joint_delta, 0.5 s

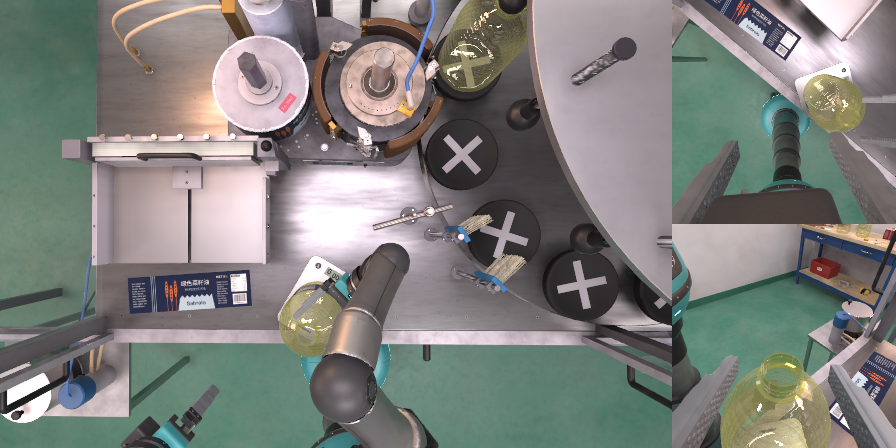R joints 139 6 133 119 -126 -100 6, 271 -192 289, 0 91 -43, 100 -1 0, 80. L joints 145 3 -102 53 -39 115 -124, 339 -18 527, 0 0 -100, 0 -100 0, 80. Torso joints 402. Camera 368 -388 1192, 3 1 -100, -71 -71 -3

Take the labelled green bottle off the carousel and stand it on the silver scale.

R547513436425451412553500
